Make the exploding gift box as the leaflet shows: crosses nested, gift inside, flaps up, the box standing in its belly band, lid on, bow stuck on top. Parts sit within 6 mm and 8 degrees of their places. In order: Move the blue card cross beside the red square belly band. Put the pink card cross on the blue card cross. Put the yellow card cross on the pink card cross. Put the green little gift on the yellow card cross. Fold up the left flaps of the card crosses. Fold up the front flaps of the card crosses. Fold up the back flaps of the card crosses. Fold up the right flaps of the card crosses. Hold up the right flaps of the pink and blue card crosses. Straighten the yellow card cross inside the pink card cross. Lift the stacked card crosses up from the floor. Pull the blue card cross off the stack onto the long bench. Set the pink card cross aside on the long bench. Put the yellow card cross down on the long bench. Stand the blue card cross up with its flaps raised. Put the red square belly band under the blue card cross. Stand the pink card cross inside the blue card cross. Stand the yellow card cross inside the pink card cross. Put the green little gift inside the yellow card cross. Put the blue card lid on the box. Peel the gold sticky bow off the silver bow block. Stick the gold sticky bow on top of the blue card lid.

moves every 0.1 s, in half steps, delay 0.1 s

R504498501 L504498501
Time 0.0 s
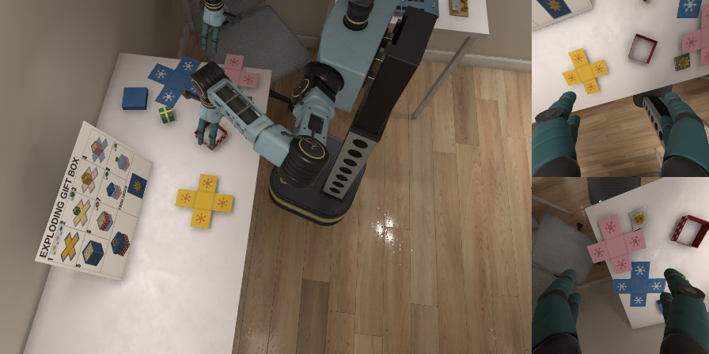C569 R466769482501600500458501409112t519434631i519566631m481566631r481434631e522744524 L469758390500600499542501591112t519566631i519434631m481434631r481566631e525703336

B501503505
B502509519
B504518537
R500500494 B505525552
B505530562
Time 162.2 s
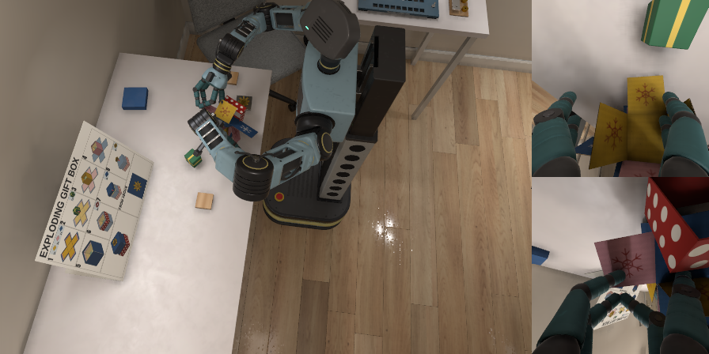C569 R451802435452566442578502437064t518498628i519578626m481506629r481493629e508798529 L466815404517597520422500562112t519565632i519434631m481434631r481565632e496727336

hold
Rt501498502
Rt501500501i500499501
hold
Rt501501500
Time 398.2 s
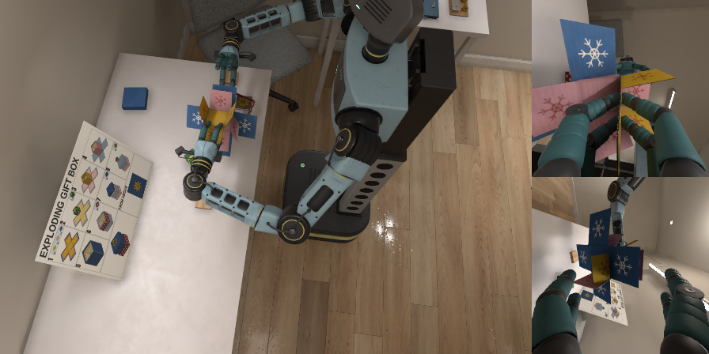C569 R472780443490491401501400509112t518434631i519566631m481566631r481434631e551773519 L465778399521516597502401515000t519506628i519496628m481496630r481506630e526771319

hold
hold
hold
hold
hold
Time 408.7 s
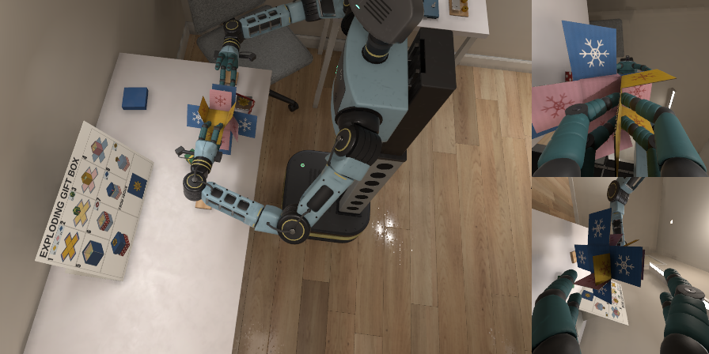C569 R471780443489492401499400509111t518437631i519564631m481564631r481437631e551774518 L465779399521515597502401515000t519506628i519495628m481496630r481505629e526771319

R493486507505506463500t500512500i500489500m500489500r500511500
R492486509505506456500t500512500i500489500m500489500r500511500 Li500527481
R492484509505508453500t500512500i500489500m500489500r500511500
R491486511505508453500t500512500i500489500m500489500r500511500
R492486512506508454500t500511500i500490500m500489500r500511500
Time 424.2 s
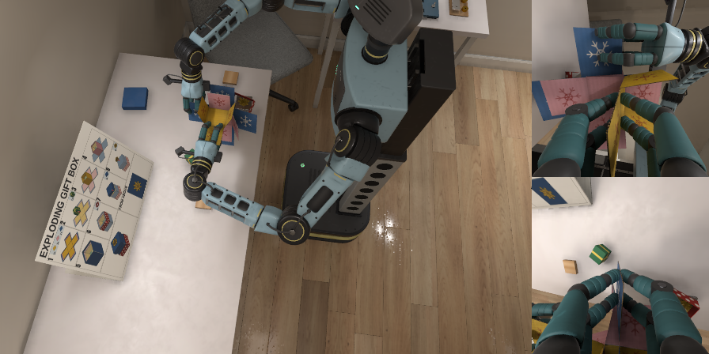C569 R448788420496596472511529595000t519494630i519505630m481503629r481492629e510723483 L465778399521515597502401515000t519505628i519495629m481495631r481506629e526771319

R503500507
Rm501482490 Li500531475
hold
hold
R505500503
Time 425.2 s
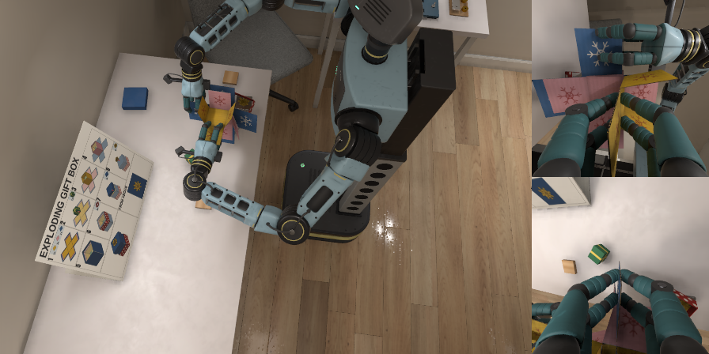C569 R448789421496596472511529595000t519494630i519505630m481503629r481491630e510723484 L465779399521515597502401515000t519505628i519495629m481496631r481506629e526771319

R504500505
hold
Rt499517490i501472480m501484490r501524486
hold
Lt500482488i500530477m500535472
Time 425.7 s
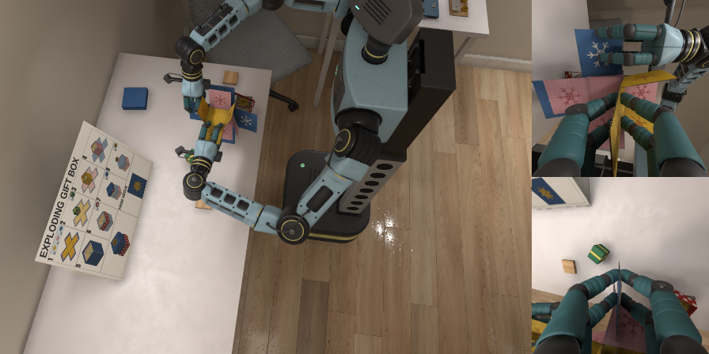C569 R448789421496596471511529595000t518494630i519505630m481502629r481491630e510723484 L465779399521515596502401515000t519505628i519494629m481495631r481506629e526771319

hold
Rm501485491
R502500504
hold
hold
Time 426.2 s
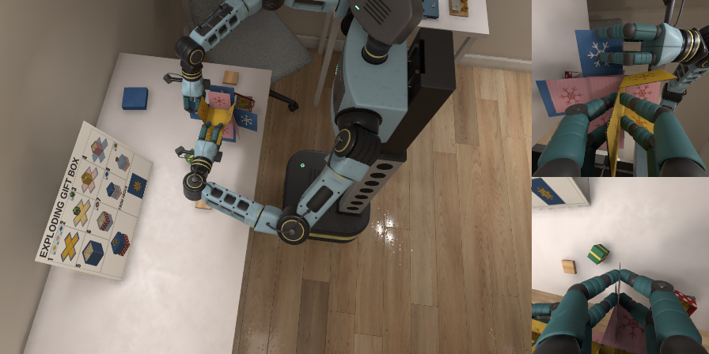C569 R448789421496596472511529595000t518494630i519505630m481502629r481491630e510724484 L465778399521515597502401515000t519504627i519494629m481495631r481505629e526771319

R502500504
R504500505
Lt500484490i500531476
hold
hold
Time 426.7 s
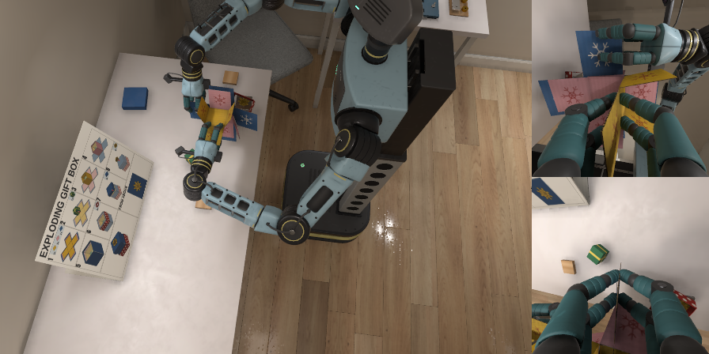C569 R448789421496596471511529595000t518494630i519505630m481502629r481491630e510724484 L465779399521516597502401516000t519504627i519494629m481495631r481506629e526771319

hold
R501500506
hold
hold
R503500502
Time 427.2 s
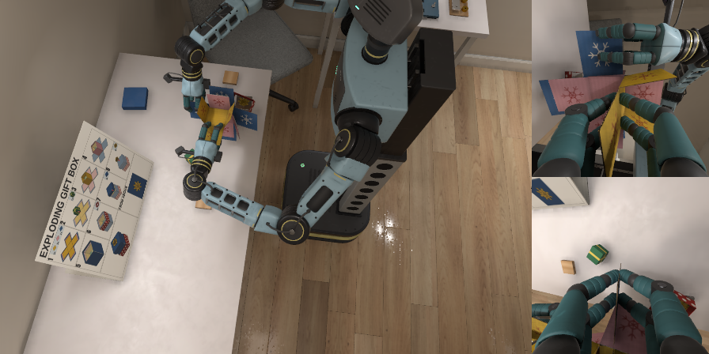C569 R448789422496596472511529595000t518494630i519504630m481502629r481491630e510724484 L465778399521515597502401515000t519504627i519494629m481495631r481505629e526771319

R505500503
hold
R504500505
hold
R502500504 Lt499485491i500532475m500536471
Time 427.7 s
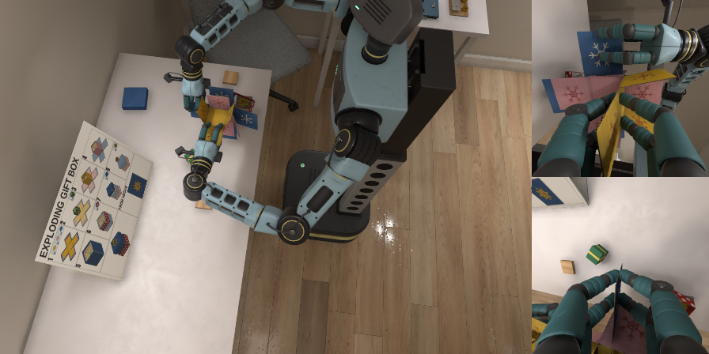C569 R448789422496596472511529595000t518494630i519504629m481502629r481491630e510724485 L465778399521516597502401516000t519504627i519494629m481495631r481506629e526771319

R504500505
Ri500472481m500486492
hold
hold
hold
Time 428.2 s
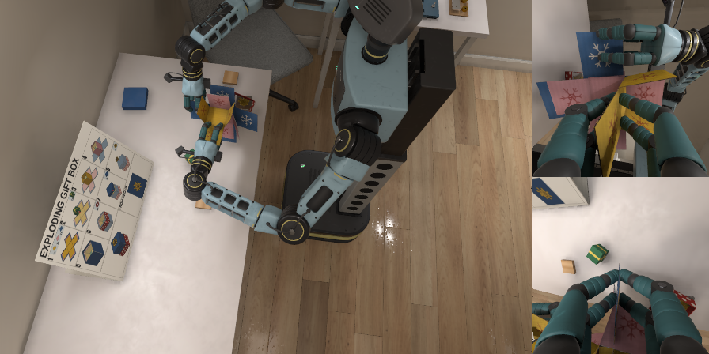C569 R448789422496596472511529595000t518494630i519504630m481502629r481490630e510724485 L465779400521515596502401515000t518504627i519494629m481495631r481506629e526771319

hold
R502500504
hold
R503500507
hold
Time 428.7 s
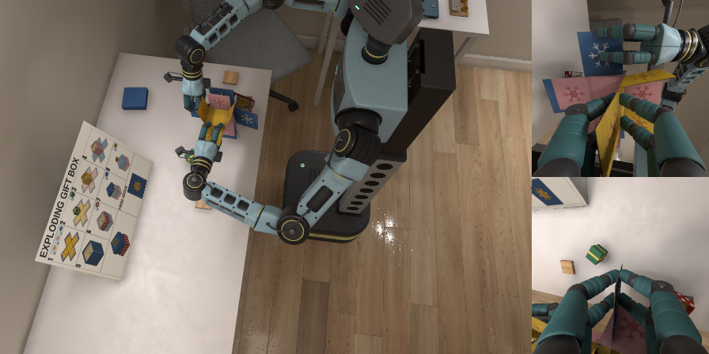C569 R448789422496596472511529595000t518494630i519504630m481502629r481490630e510724485 L465779399521515596502401515000t518504627i519494629m481495631r481506629e526771319

Lt501485492r500467475
R502502504t501518490m500488493r500525485
hold
R501502506
R503500507
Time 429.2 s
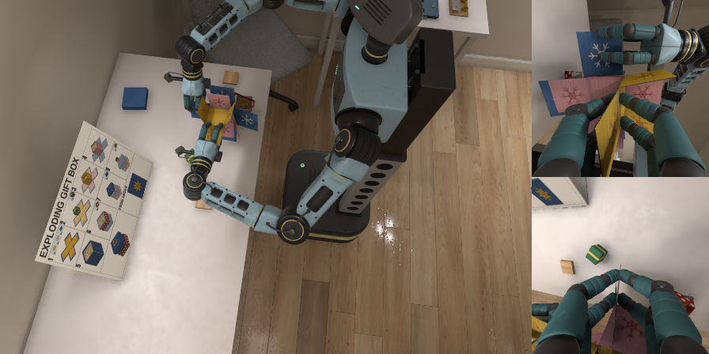C569 R448789422496596472511529595000t519494630i519504630m481502629r481490630e510724485 L465779399521515596502401515000t519504627i519494630m481495631r481505629e526771319

hold
hold
hold
hold
hold
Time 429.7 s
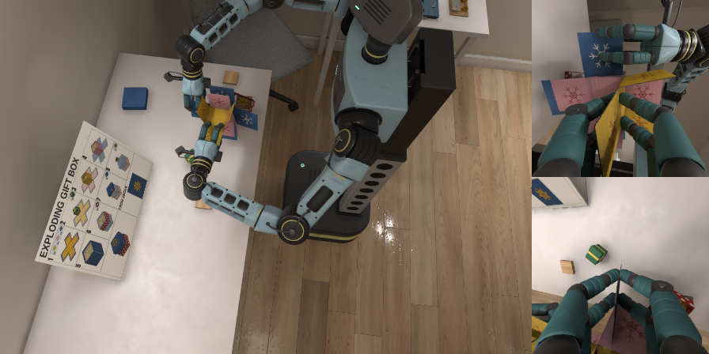C569 R448789423496596472511529595000t519494630i519504630m481501629r481490630e510724485 L465779399521515596502401515000t519504627i519493630m481495631r481505629e526771319

R502500504502498501500 Lt499486492i500533473
R503500502
Ri500472480m500489494r500526484
hold
hold
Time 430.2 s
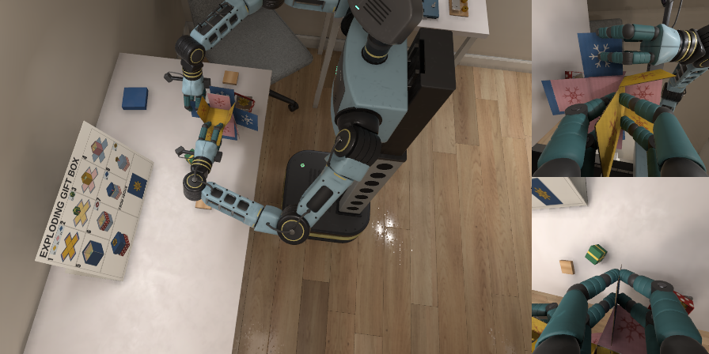C569 R448789423496596472511528595000t519494630i519505630m481502629r481490630e510724485 L465779399521515596502401515000t519504628i519494629m481495631r481505629e526771319

hold
hold
hold
hold
hold
